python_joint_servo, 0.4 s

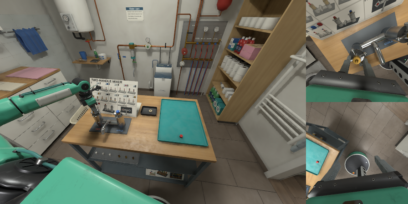R joints 100 83 -83 124 -80 103 -104, 420 -421 1142, 0 0 -100, -57 -82 0, 110. L joints 30 87 -37 100 86 -84 -9, 468 594 976, 0 0 -100, -36 -93 0, 38. Torso joints 689. Base. Camera 133 30 1489, 71 26 -65, 35 -94 0
right.servo_j([1.742, 1.455, -1.447, 2.157, -1.390, 1.798, -1.811])
right.gripper.move(0.110)
left.servo_j([0.529, 1.512, -0.646, 1.739, 1.498, -1.466, -0.163])
left.gripper.move(0.038)
torso.move(0.689)
base.move(0.000, 0.000, 0.000)

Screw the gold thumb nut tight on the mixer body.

left.servo_j([0.515, 1.513, -0.632, 1.742, 1.496, -1.463, 0.727])
